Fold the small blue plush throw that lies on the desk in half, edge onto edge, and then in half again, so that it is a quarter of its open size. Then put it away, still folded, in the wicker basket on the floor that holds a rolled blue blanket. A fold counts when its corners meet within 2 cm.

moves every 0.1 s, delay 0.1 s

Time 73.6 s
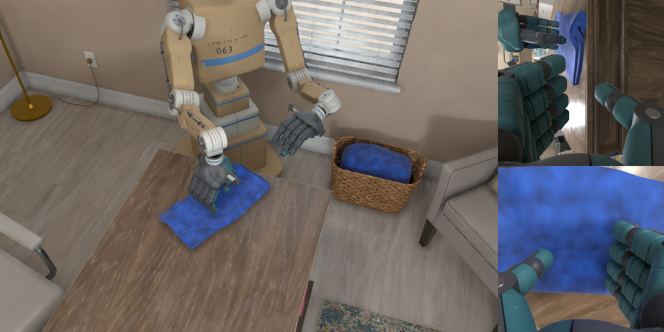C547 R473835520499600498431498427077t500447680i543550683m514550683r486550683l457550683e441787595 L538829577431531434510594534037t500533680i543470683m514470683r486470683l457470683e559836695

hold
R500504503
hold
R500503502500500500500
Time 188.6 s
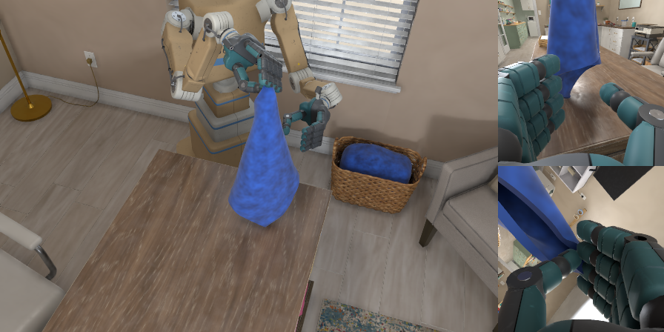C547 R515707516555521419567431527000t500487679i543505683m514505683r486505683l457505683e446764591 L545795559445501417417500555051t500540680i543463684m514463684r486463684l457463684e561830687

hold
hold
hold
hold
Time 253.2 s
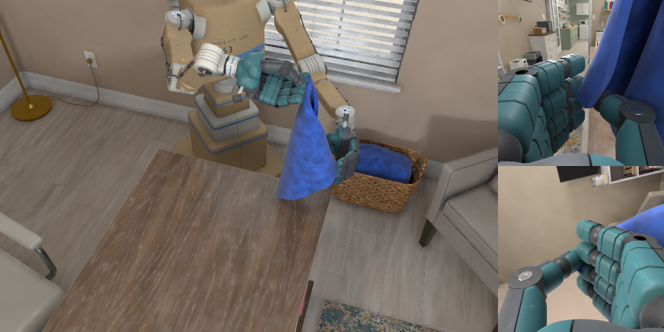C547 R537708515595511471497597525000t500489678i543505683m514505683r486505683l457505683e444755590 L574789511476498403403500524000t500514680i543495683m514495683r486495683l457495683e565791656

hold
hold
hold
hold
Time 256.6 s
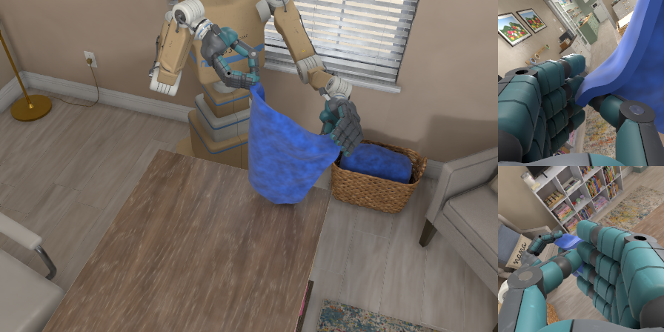C547 R503714531569546444428535440000t500489678i543505683m514505683r486505683l457505683e427755589 L572761515488502401423563510000t500513680i543495683m514495683r486495683l457495683e565792656

R488505508486493507500 L498487505500499492500
R488505508486493508500 L498487505500499492500
R488504508486493508500 L498487506499499492500
R489504509486493507500 L498487506499499492500
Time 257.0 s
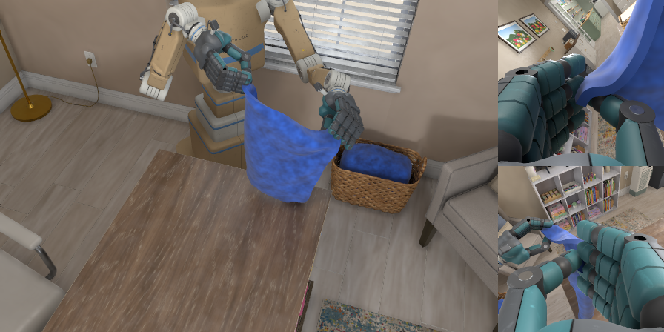C547 R497716534570542442432512428000t500489678i543505683m514505683r486505683l457505683e417760589 L571756516490503401431572509000t500513680i543495683m514495683r486495683l457495683e565791656

R489506509485494508500 L498487505500499492500
R490506509485494508500 L498487505500499492500
R491506508485495508500 L498487505500499492500
R493507509485495508500 L497488505500499492500
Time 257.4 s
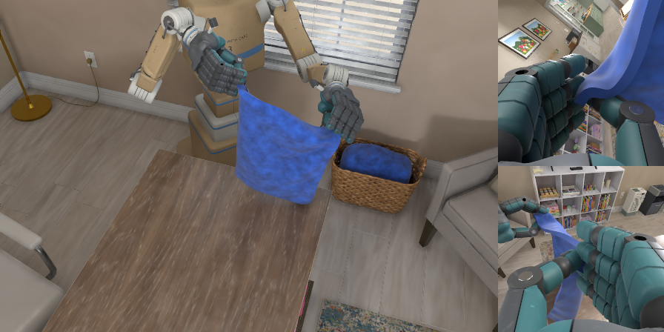C547 R493720537570537439438487422000t500489678i543505683m514505683r486505683l457505683e407765591 L570751518492504400440580508000t500513680i543495683m514495683r486495683l457495683e565790655

R494508510485495509500 L497489505500500492500
R494508510486496509500 L497490505500500492500
R495508510485496508500 L498489506500500492500
R495509510485496508500 L497489506501500492500
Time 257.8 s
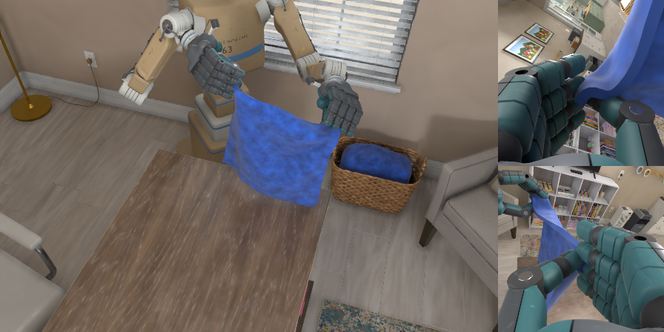C547 R490724540569531435447462424000t500489678i543505683m514505683r486505683l457505683e398769595 L569747519493505400451587508000t500513680i543495683m514495683r486495683l457495683e565788655

R494509509485497509500 L497489505501500491500
R495508509485497509500 L497489505500500491500
R496508509485496508500 L498490505500500492500
R495509509485496508500 L498490505500500492500
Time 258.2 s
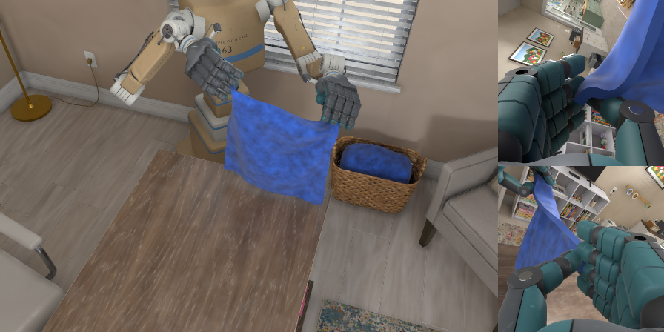C547 R488729544569525432457439434000t500489678i543505683m514505683r486505683l457505683e388772599 L568743520494507400462592509000t500513680i543495683m514495683r486495683l457495683e565787654

R494509510485496509500 L497489506500500492500
R494508510485496509500 L496489506501500492500
R495508510486496508500 L497490505501500492500
R495508509487497508500 L498491504500500493500
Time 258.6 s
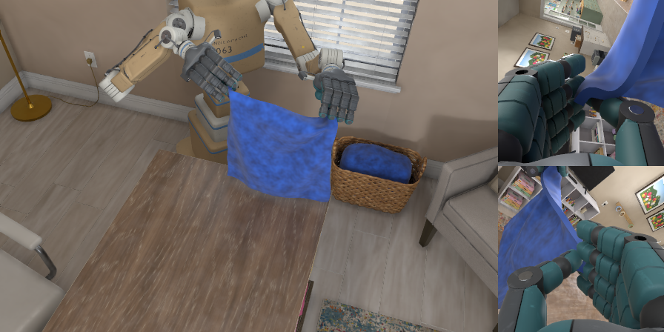C547 R486733547570519431470421447000t500489678i543505683m514505683r486505683l457505683e377772605 L567740522495508400474596509000t500513680i543495683m514495683r486495683l457495683e564785653

R495507508487497507500 L498491504500500493500
R496505507490497506500 L499492504500500494500
R496503506493498504500 L499493504500500496500
R498501504496499502500
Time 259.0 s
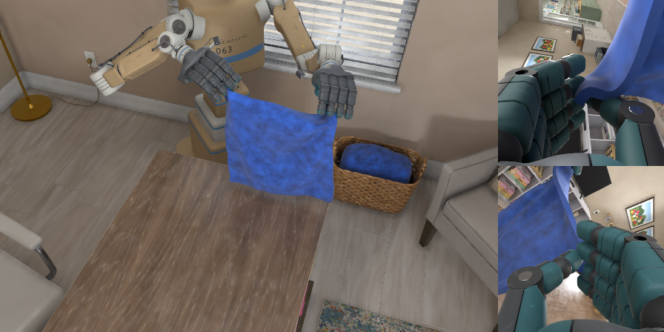C547 R484736550571514431479411459000t500489678i543505683m514505683r486505683l457505683e369770611 L566737523495509401482598510000t500513680i543495683m514495683r486495683l457495683e564784653

hold
hold
hold
L500498503
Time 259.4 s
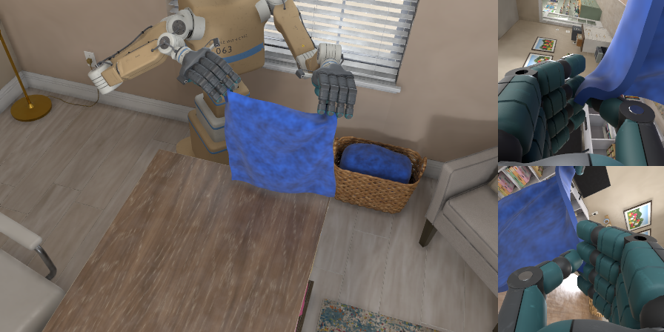C547 R484737550571514431480411460000t500489678i543505683m514505683r486505683l457505683e369770611 L566737523495509401483598510000t500513680i543495683m514495683r486495683l457495683e564784653

hold
hold
hold
hold
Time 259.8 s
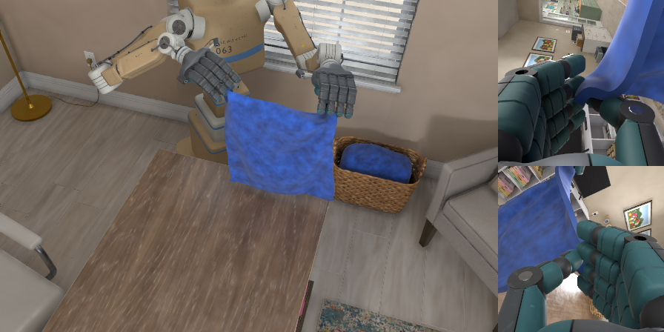C547 R484737550571514431480411460000t500489678i543505683m514505683r486505683l457505683e369770611 L566737523495509401483598510000t500513680i543495683m514495683r486495683l457495683e564784653

R499498502499500500500 L500498502
hold
hold
hold
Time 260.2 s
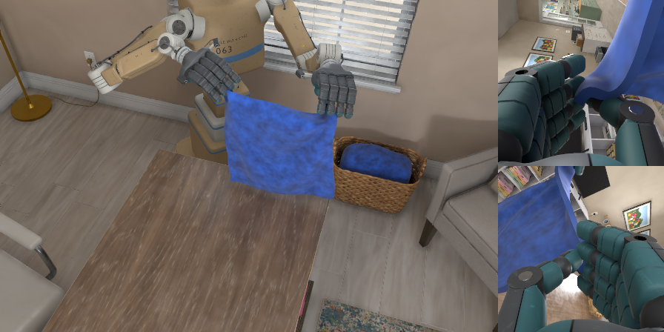C547 R484737550571514431479410461000t500489678i543505683m514505683r486505683l457505683e369770612 L566737523495509401483598510000t500513680i543495683m514495683r486495683l457495683e564784653

hold
hold
hold
hold
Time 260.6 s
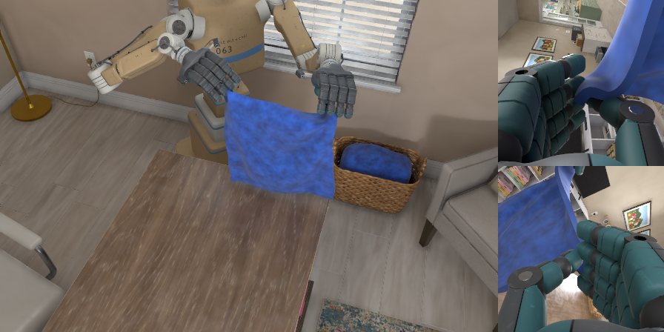C547 R484737550571514431479410461000t500489678i543505683m514505683r486505683l457505683e369770612 L566737523495509401483598510000t500513680i543495683m514495683r486495683l457495683e564784653

hold
hold
hold
hold
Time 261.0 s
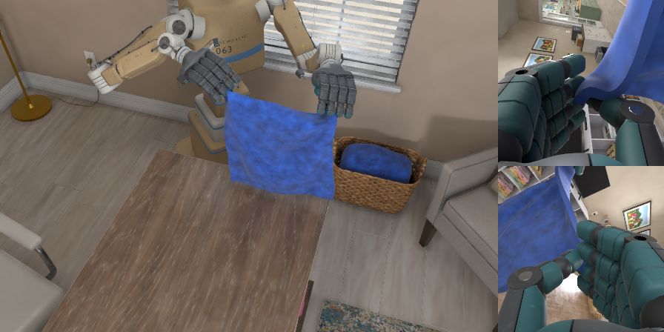C547 R484737550571514431479410461000t500489678i543505683m514505683r486505683l457505683e369770612 L566737523495509401483598510000t500513680i543495683m514495683r486495683l457495683e564784653

hold
hold
hold
hold
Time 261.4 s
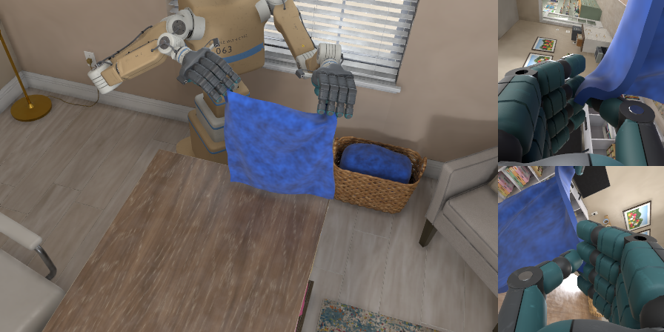C547 R484737550571514431479410461000t500489678i543505683m514505683r486505683l457505683e369770612 L566737523495509401483598510000t500513680i543495683m514495683r486495683l457495683e564784653

hold
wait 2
R500498503 L501498503
R502496509499499501500 L504497509500500499500
R504494516498498501500 L507497515
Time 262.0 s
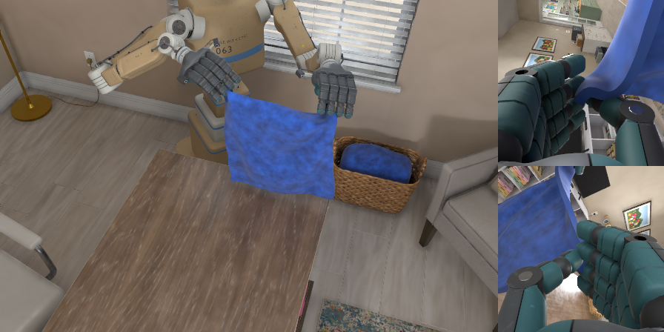C547 R484737551572514432480410461000t500489678i543505683m514505683r486505683l457505683e369770611 L566737524495509401483598510000t500513680i543495683m514495683r486495683l457495683e565784653

R506493522497497501500 L510496520
R506492524497496501500 L510496522500500499500
R506492524497496501500 L511497523
R506493524497496501500 L511496523
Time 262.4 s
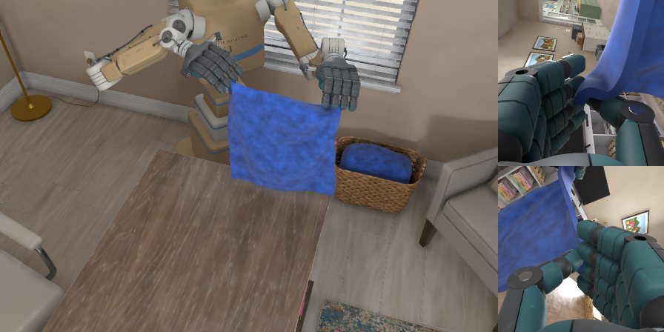C547 R488734560575512435483408464000t500489678i543505683m514505683r486505683l457505683e367766612 L571736533496509400484598510000t500513680i543495683m514495683r486495683l457495683e570789657

R507493524498495501500 L512496523500500499500
R507493524498495501500 L512496523
R507492524497496502500 L512497523
R507493524497495502500 L511497523
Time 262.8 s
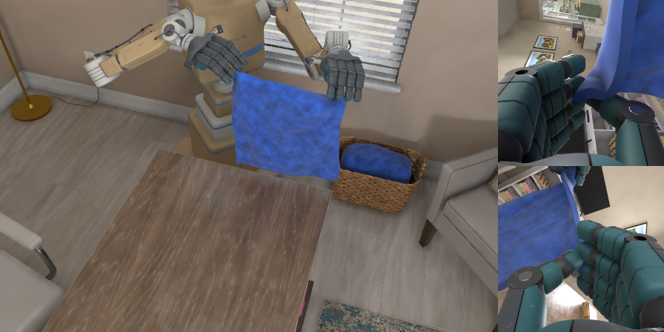C547 R491731570579512439487407466000t500489678i543505683m514505683r486505683l457505683e367763612 L576735542496509400485598509000t500513680i543495683m514495683r486495683l457495683e576792662

R506498523497495501500 L511501522500500499500
R505503522497495500500 L510506520
R503511516498495500500 L508514515
R502518510499496501500 L505519509
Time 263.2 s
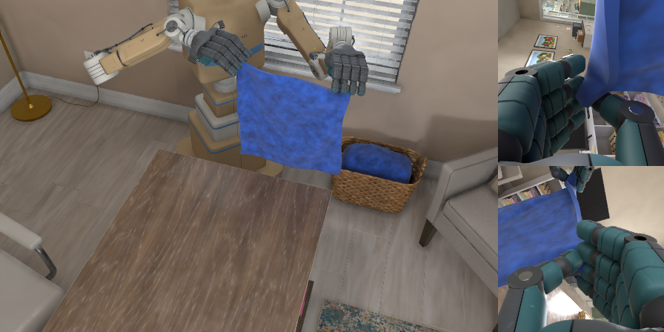C547 R494734578583510445491406468000t500489678i543505683m514505683r486505683l457505683e365761614 L580739550496509400486599509000t500513680i543495683m514495683r486495683l457495683e581797668

R500522505499497501500 L502522504500499500500
R499523502500497500500 L500523502
R497523501500497500500 L500524502
R497522503 L500523502500499499500
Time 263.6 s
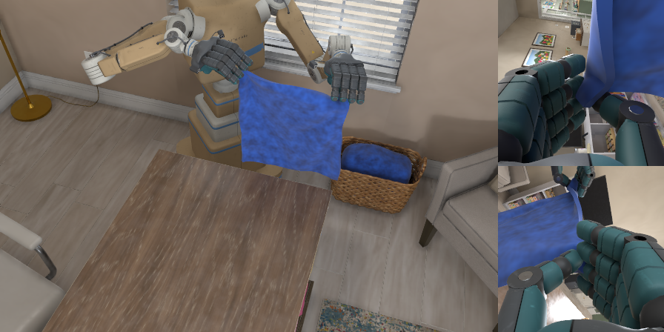C547 R494744579585510448492405468000t500489678i543505683m514505683r486505683l457505683e361765618 L581749551497509400486599509000t500513680i543495683m514495683r486495683l457495683e579805672

R498521503500498501500 L501521502
R498520502500497501500 L501520501500499500500
R498516501 L500517501
R498512502500499500500 L500512502
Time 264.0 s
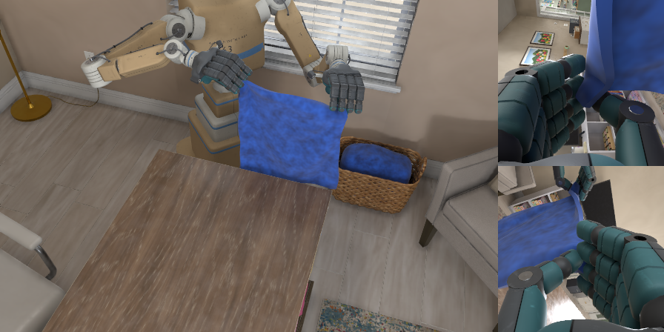C547 R494753579586510451493405468000t500489678i543505683m514505683r486505683l457505683e360772621 L581759551499509400486599509000t500513680i543495683m514495683r486495683l457495683e575811675

R498506503 L500506502
hold
hold
hold
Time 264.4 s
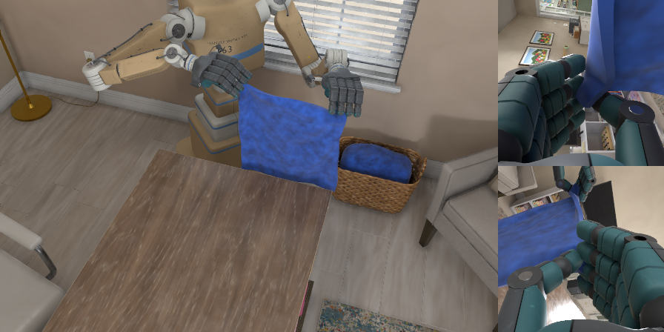C547 R494755579587510451493405468000t500489678i543505683m514505683r486505683l457505683e359774621 L581761551499509400486599509000t500513680i543495683m514495683r486495683l457495683e574813675

hold
hold
L501498501
hold
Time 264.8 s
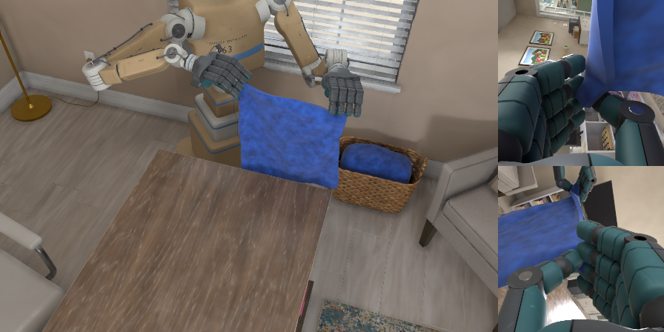C547 R494755579587511451494405468000t500489678i543505683m514505683r486505683l457505683e359774621 L581761551499509400486599509000t500513680i543495683m514495683r486495683l457495683e574813675

R499498502 L501498501
hold
hold
hold
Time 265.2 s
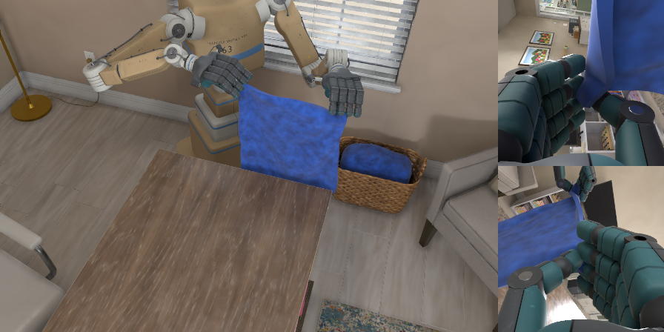C547 R494756579587511451494405468000t500489678i543505683m514505683r486505683l457505683e360775621 L581761551499509400486599509000t500513680i543495683m514495683r486495683l457495683e574812675

hold
hold
hold
hold
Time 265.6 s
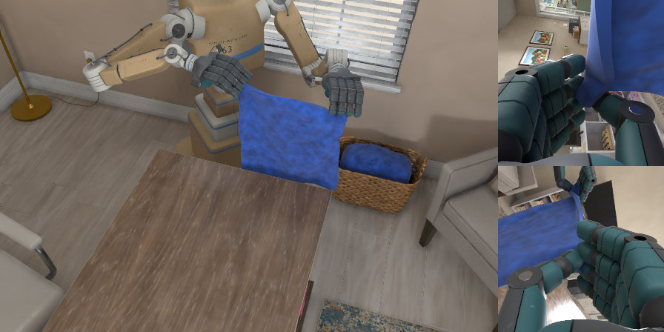C547 R494755579587511451494405468000t500489678i543505683m514505683r486505683l457505683e360775621 L581761551499509400486599509000t500513680i543495683m514495683r486495683l457495683e574812675

hold
hold
hold
hold
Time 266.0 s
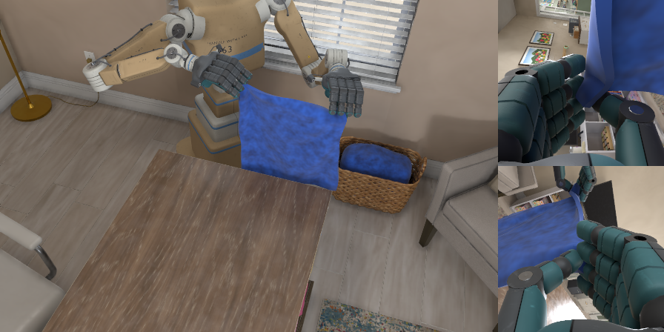C547 R494755579587511451494405468000t500489678i543505683m514505683r486505683l457505683e360775621 L581761551499509400486599509000t500513680i543495683m514495683r486495683l457495683e574812675

hold
hold
R496501496500501500500 L498501496500499500500
R494504490500503501500 L496504489
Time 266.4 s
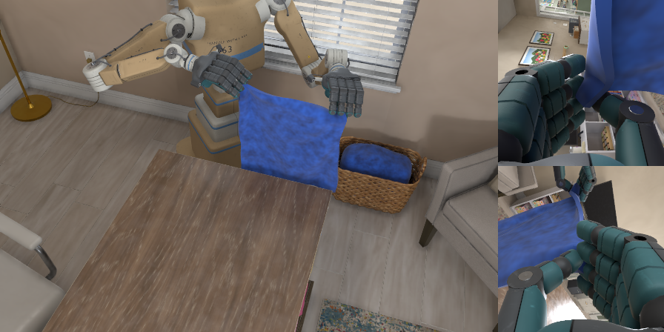C547 R494756578586511451493405468000t500489678i543505683m514505683r486505683l457505683e360775621 L581761550499509400486599509000t500513680i543495683m514495683r486495683l457495683e574812675

R492506486501504501500 L495506485501499500500
R492507485501505501500 L495507484
R492507485501505502500 L495507484501499500500
R492506485500505502500 L494507484
